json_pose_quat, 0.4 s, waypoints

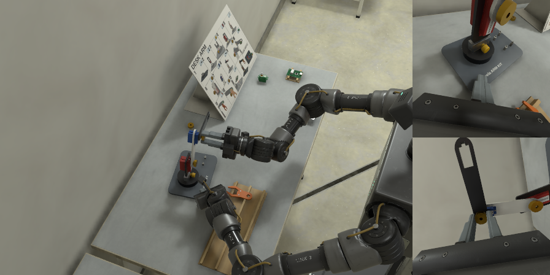R 711 33 236, 98 17 4, 0 21 -98, 24. L 684 122 25, 58 -46 -67, -62 -78 0, 0. Base. Camera 178 1030 1657, 29 -55 -78, -90 -43 -3
{"right": {"position": [0.711, 0.033, 0.236], "rotation": [0.598, -0.480, 0.500, -0.403], "gripper": 0.024}, "left": {"position": [0.684, 0.122, 0.025], "rotation": [0.135, 0.862, -0.302, 0.384], "gripper": 0.000}, "base": [0.000, 0.000, 0.000]}

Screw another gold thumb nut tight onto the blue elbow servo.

{"right": {"position": [0.717, 0.033, 0.231], "rotation": [0.711, -0.208, 0.665, -0.095], "gripper": 0.000}, "left": {"position": [0.684, 0.124, -0.001], "rotation": [0.128, 0.872, -0.306, 0.360], "gripper": 0.001}}
